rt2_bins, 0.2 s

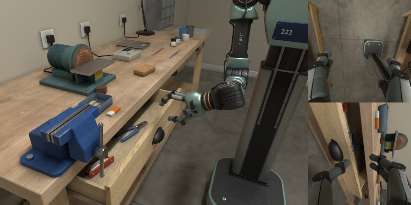R 399 -408 169, -13 -85 -50, -9 -50 86, 47, tips 0 -32 145, 12 31 147, -12 32 146. L 314 329 518, 0 0 -100, 0 -100 0, 126, tips 0 75 145, 12 -74 147, -12 -74 147. Camera 1059 -210 577, -82 -32 -48, -38 92 4

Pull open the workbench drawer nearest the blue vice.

0 128 120 122 161 115 141 158 128 126 128 128 130 128 128 129 129 128 128 128 128 128 128 0 128 128 128 128 128 128 128 128 128
